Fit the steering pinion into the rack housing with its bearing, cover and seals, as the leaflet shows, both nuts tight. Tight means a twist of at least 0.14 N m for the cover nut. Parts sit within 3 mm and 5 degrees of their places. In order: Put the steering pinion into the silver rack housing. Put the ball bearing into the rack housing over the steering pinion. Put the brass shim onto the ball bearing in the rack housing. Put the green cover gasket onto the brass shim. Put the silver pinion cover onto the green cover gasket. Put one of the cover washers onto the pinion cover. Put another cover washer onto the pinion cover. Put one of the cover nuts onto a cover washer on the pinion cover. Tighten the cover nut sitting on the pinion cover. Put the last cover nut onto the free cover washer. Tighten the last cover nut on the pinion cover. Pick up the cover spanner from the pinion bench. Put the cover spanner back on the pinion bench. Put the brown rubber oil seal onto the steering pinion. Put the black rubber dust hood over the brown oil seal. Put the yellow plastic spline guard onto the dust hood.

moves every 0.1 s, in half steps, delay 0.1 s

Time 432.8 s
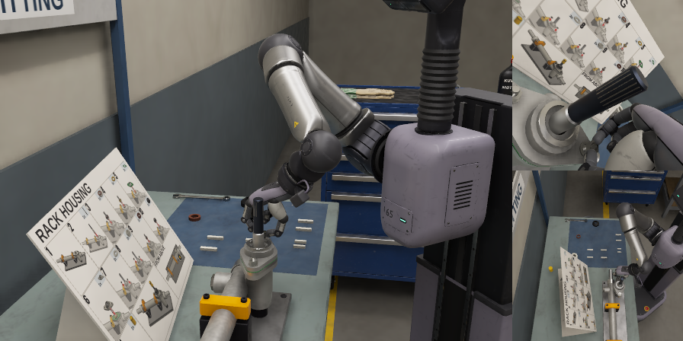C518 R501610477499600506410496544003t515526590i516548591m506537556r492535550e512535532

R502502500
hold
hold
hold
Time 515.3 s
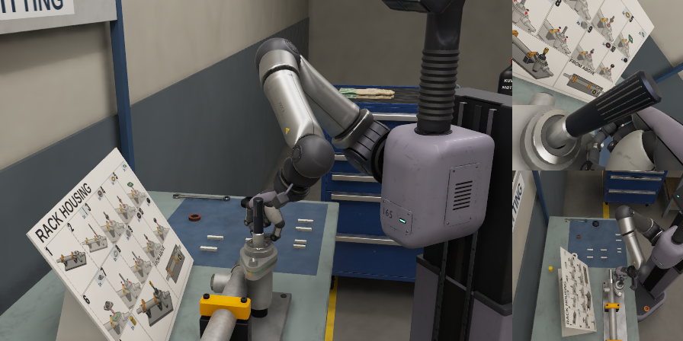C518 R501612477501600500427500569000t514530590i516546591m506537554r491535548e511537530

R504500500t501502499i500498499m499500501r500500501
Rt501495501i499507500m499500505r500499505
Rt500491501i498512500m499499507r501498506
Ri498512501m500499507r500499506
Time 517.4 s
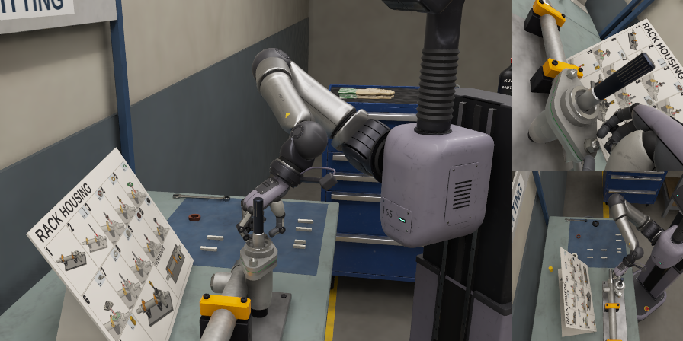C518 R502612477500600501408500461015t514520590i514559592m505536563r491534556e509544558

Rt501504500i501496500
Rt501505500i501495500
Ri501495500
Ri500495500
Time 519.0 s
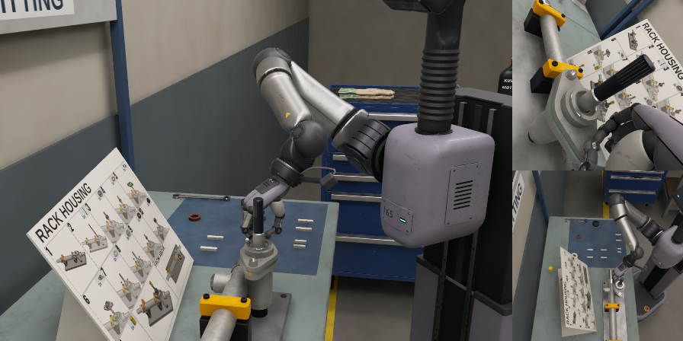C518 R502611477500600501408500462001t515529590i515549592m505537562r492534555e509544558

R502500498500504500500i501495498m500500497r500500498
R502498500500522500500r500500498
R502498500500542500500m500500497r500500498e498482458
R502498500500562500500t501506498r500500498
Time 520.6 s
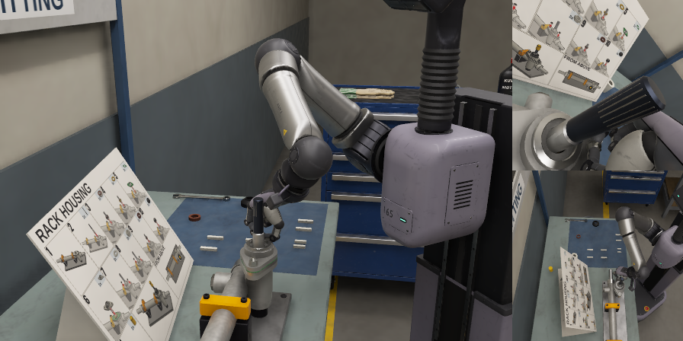C518 R501612477501600500431501572000t514530590i516547591m506537554r492535548e510537528

Rt500490501i499511500m500500505r500499504
Rt501493501i499508500m500500504r500499503
Rm500500504r500500503
Rr500500502
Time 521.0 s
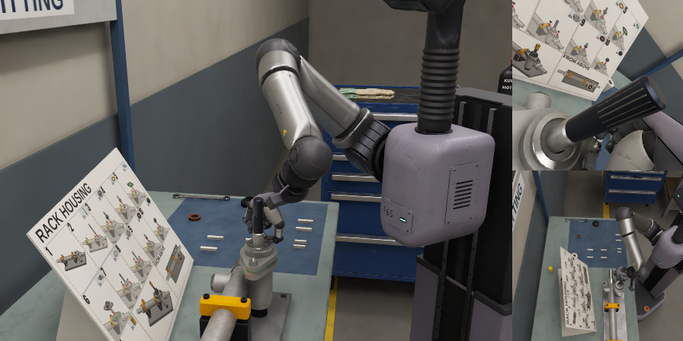C518 R501612477501600500431501572013t514521591i515557591m506536560r492534553e510537528

R500500498500494500500
R500500498500470500500e496502518
R500500500500442500500
R500500500500418500500e495504560
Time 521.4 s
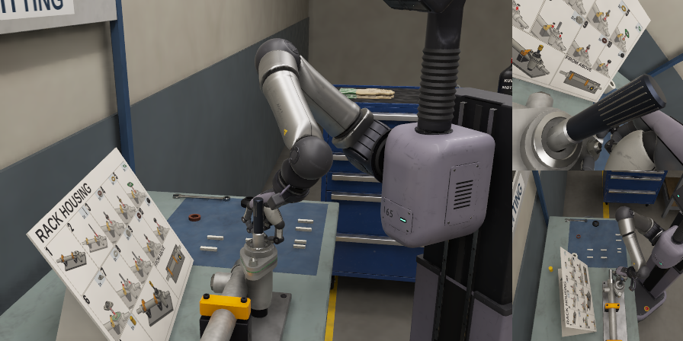C518 R501612477501600500427501568014t514520591i514558591m506536562r492534555e510537529

R498500500500402502500t499500500
R498498500500394502500e490520591
R498498500500394500500
R500498500500402500500
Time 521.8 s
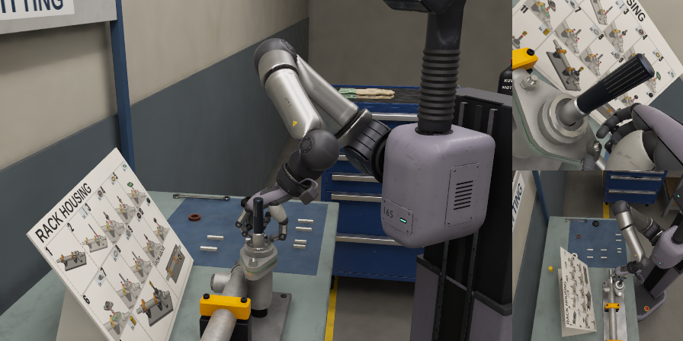C518 R501612477501600501402501517014t514520591i514558591m506536562r492534555e509538541

R500498498500414500500
R500498498500444502500
hold
hold
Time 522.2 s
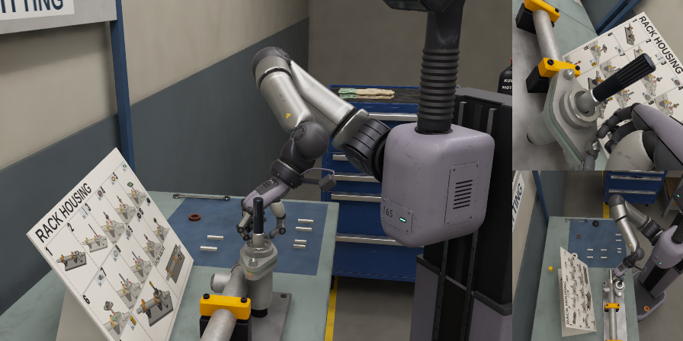C518 R501612477500600501407501464014t514520591i514558591m506536562r492534555e509544557

R502498496
hold
hold
hold
Rt501505500i500495501
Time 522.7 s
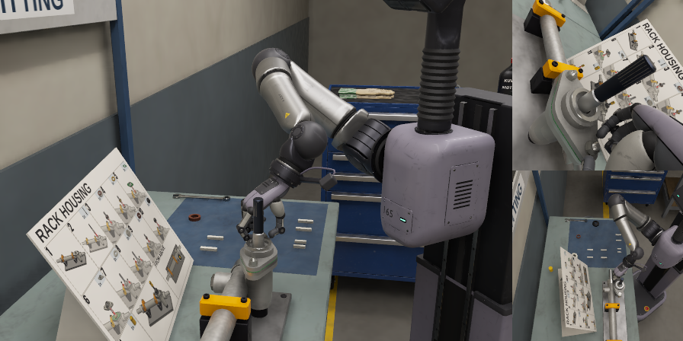C518 R501611476500600501408500462014t514520591i514558591m506536562r492534555e509544558

hold
Ri501495500
Rt500502500i501494500
Ri501494500
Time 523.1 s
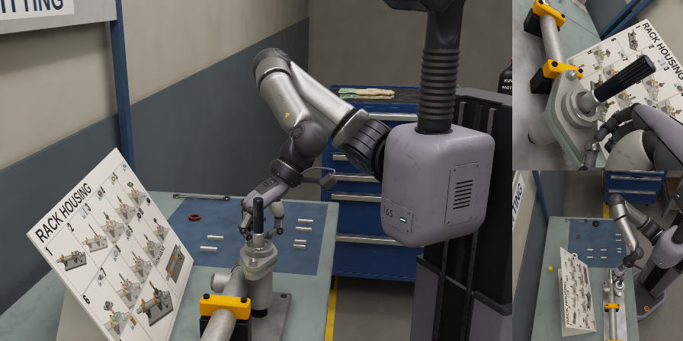C518 R501611476500600501408500462007t515525591i515553592m506536562r492534555e509544558

Rt500502500i500495500
Rt500503500i500494500
Rt500504499i500500499
hold
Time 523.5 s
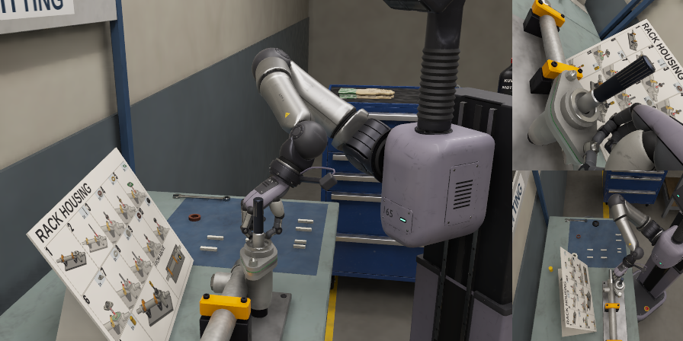C518 R501611476500600501408500462003t515526591i515548593m506536562r492534555e509544558

Rt500505500
R502500498500510500500
R502500498500532500500t500501499i500497499e497490470
R502502498500554500500t501503498i501494498m500500498r500500498
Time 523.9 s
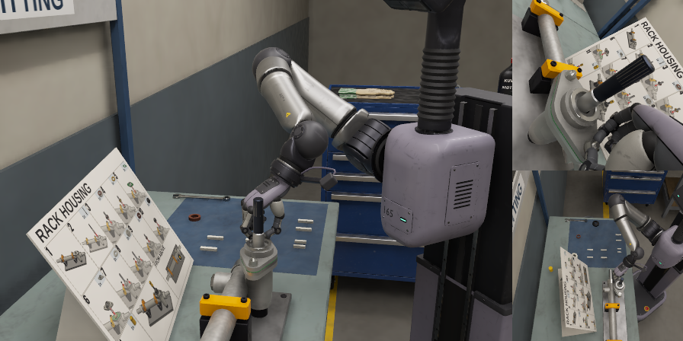C518 R502611477500600501406500465001t514529591i515550592m506536562r492534555e509544557

R502502498500570498500t501505497i501492497m500500497
R504500498500580500500t501506497r500500497
R504500498500586500500m500500497e504476416
R506500499502588500500t501506498i501495498r500500498
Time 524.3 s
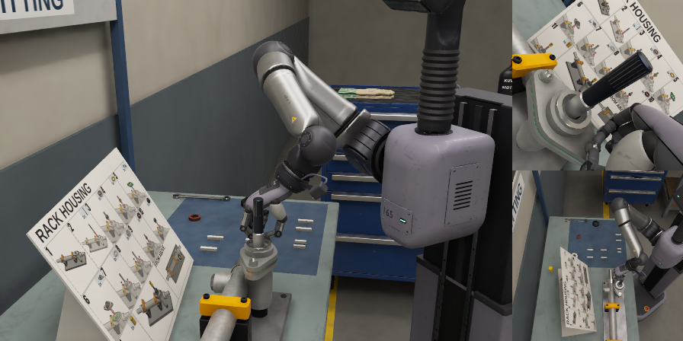C518 R501612477501600500400501509000t514529590i516546591m506537560r492534553e509540546

R506500501500586500500m499500497r500500498
R506498501500580500500r500500498e503496440
R506498501500572500500i501494497m500500497r500500498
R504498500502552500500t502506497r500500498e509494463
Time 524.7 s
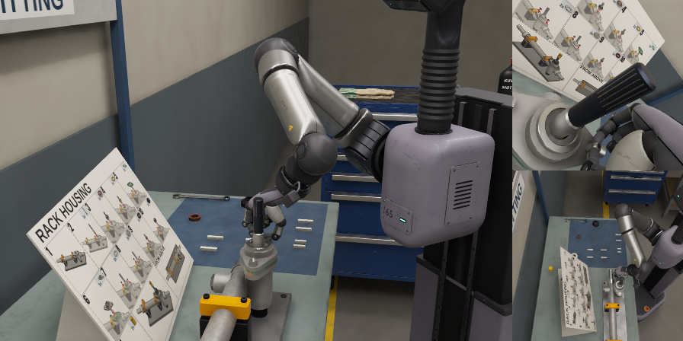C518 R501612477501600500419501558000t513530590i516546591m505537557r492534550e510537532

R504498498502528500500m500500498r500501498
R504498498500510500500t501503499i500499499m500500501r500500501
Rt500500501i499502500m500500504r500500504
Rt500495501i499506501
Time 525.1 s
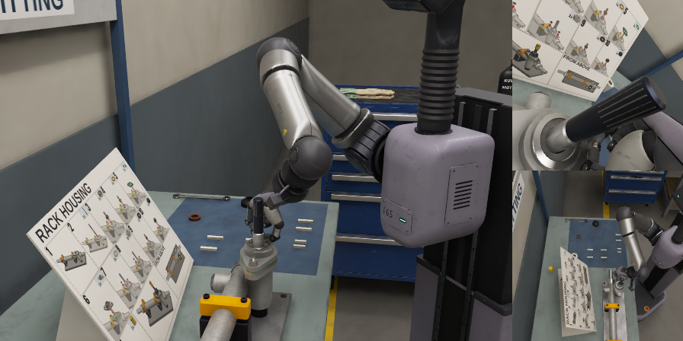C518 R501612477501600500431501572000t514530590i516547591m506537556r492534549e511536528

Rt500490500i498512500m500499504r500500504
Ri499510500m499499503r500500503
Rt500495500
Ri500502500
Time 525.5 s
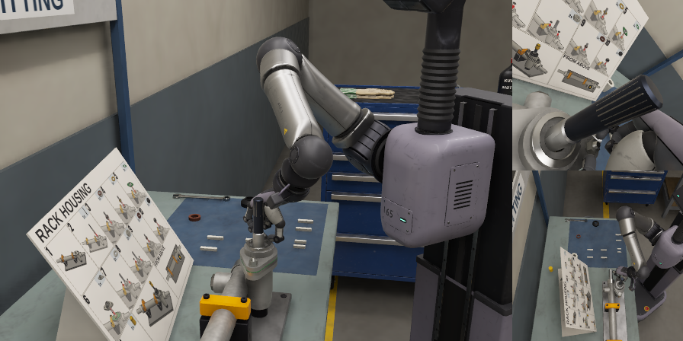C518 R502612477501600500431501572013t514521590i514558591m505536561r492534554e511536528

Rr500500501
R500500500500486502500
R500500502500458502500m500500501
R500498502500428500500e497500550
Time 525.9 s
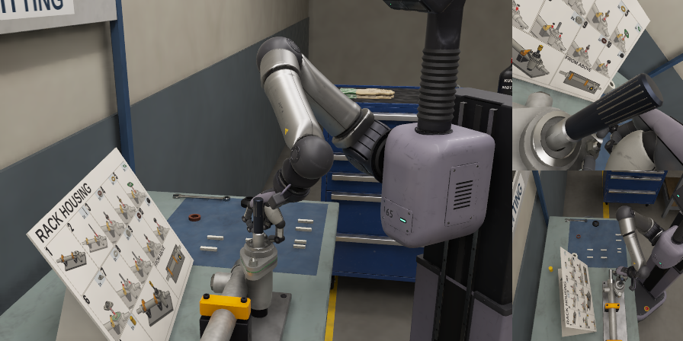C518 R502612477501600500427501568014t514520590i514559591m505536562r492534555e511536528

R500498502500408500500
R500498500500398500500e490516585
R498498498500392500500
R500498498500396500500
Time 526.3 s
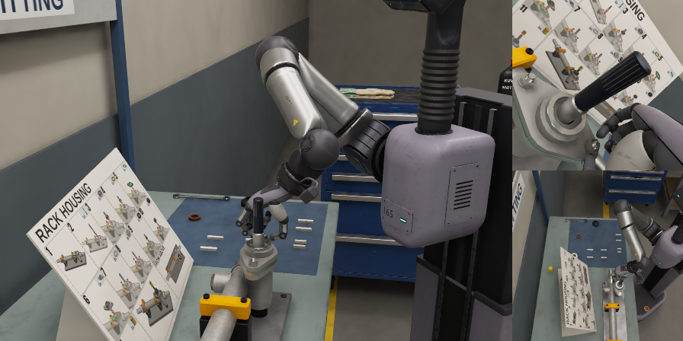C518 R501612477501600501402501518014t514520590i514559591m505536563r492534555e511537539

R500500498500406500500
R500500498500430502500e493538574
R500500498500462502500
R500500498500486500500
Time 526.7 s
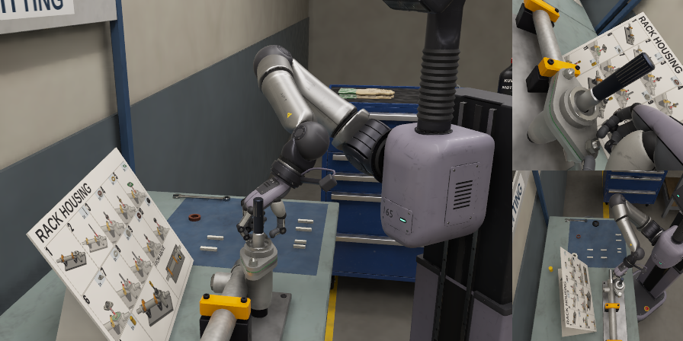C518 R502612477500600501407500464014t514520590i514559591m505536563r492534555e509543556

hold
R502498498
hold
Rt501505500i500495500
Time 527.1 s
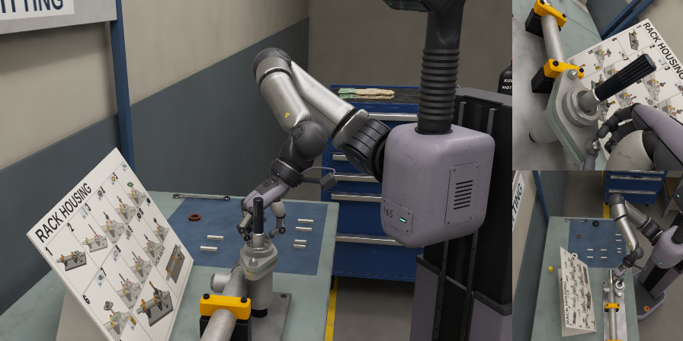C518 R502612477500600501408501462014t514520590i514559591m505536563r492534555e509544558

hold
Ri501495500
Ri500495500
Rt500501500i500495500
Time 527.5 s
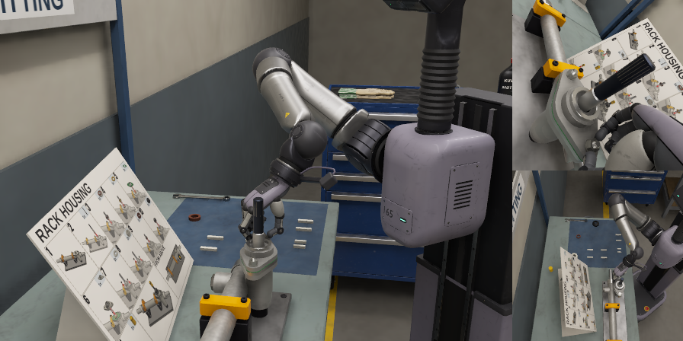C518 R502612477500600501408501462007t514525591i515554592m505536562r492534555e509544558

Rt500501500i500495500
Rt500502500i501495500
R502500498t500503500i500499500
Rt500503500
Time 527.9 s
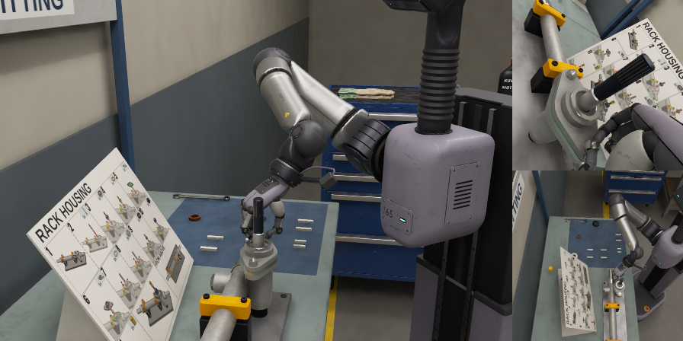C518 R501611477500600501408501462003t515526591i515549592m505536563r492534555e509544558

Rt500504500
Rt500504500
Rt500504499i500500499
R500502498500512500500t500504499
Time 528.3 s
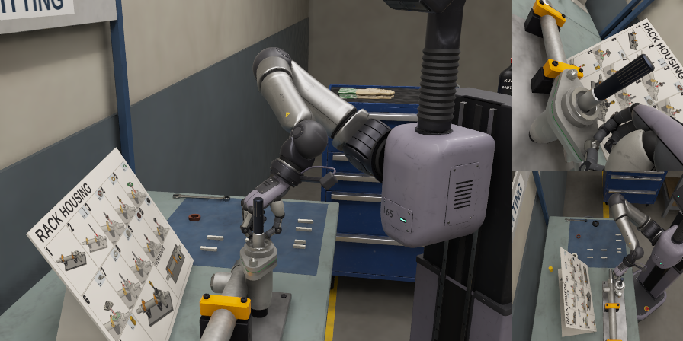C518 R502611477500600501408501462001t515529591i515551592m505536563r492534555e509544558

R500502498500532500500t500504500
R502500498500554500500t500500499i500499500
R502502498500570500500t500502498i500496498m500500499r500500499
R502502496500580500500t501504497i501493497m500500497r500500497e504472416
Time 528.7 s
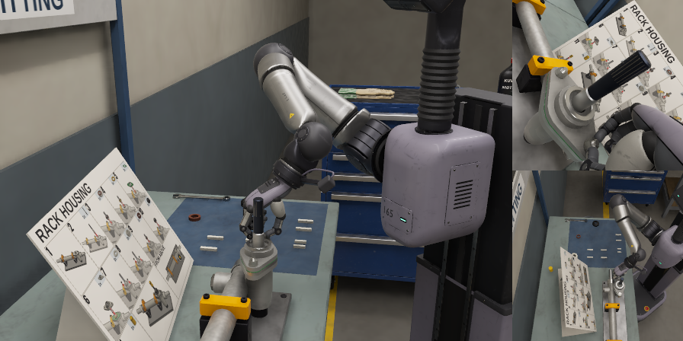C518 R502611477501600500401501483001t514530591i515551592m505536563r492534555e509541553

R503500494500586500500t501506497
R503500494502588500500m500500497
R503498492502586500500i500496499m500500497r500500498e505490424
R503498492502580500500r500500498
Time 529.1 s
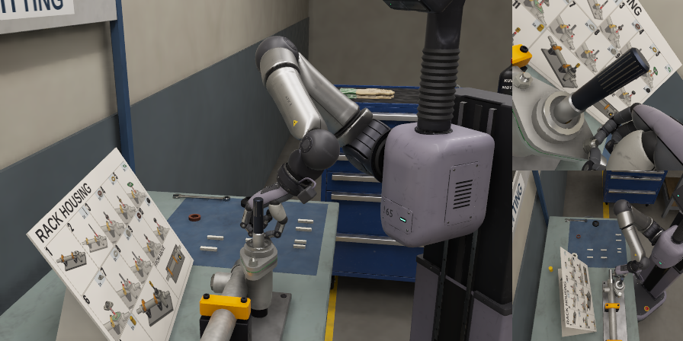C518 R502612478501600500407501536000t512531589i516547590m505537560r492534553e511537538

R501500494500572500500t503506498m500500497r500500498
R501500494500554500500i501496498r500500498e501504464
R501500494500530502500m500500497r500500498
R498500496500512500500t503504499i500498499m500500499
